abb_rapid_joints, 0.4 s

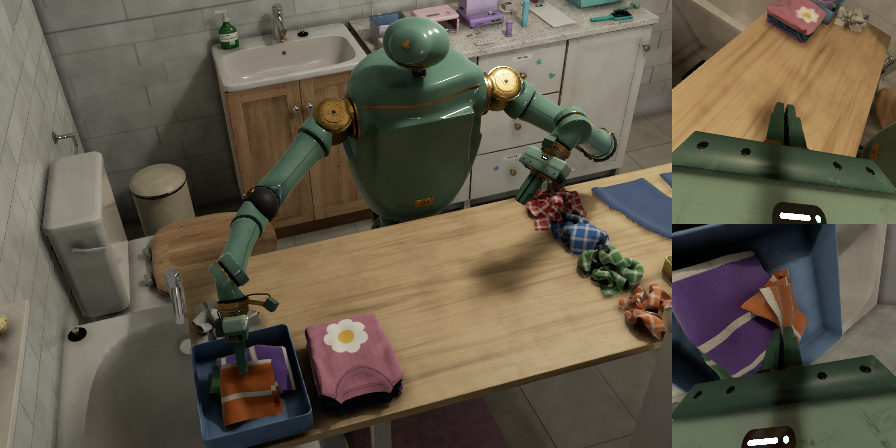R joints 69 53 -29 48 82 -80 -79, 655 -607 82, 54 -7 -84, 84 -10 54, 3. L joints 60 47 -28 126 116 -94 23, 476 129 227, 29 -71 -65, -93 -38 0, 3. Torso joints 239. Base. Camera 1690 -587 1243, -77 16 -62, 26 96 -7
T_ROB_R: MoveAbsJ [68.9,52.6,-28.7,48.3,81.9,-79.9,-79.2], vmax, fine, tool0;
T_ROB_R: g_MoveTo 3.4;
T_ROB_L: MoveAbsJ [60.4,47.4,-27.6,126.3,115.8,-94.0,22.8], vmax, fine, tool0;
T_ROB_L: g_MoveTo 2.9;
Set_torso [238.6];
Set_base [0.0,0.0,0.0];

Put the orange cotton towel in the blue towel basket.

T_ROB_R: MoveAbsJ [65.4,54.5,-27.9,51.3,83.5,-79.7,-78.5], vmax, fine, tool0;
T_ROB_R: g_MoveTo 4.1;
T_ROB_L: g_MoveTo 6.5;
Set_base [0.2,0.0,0.0];
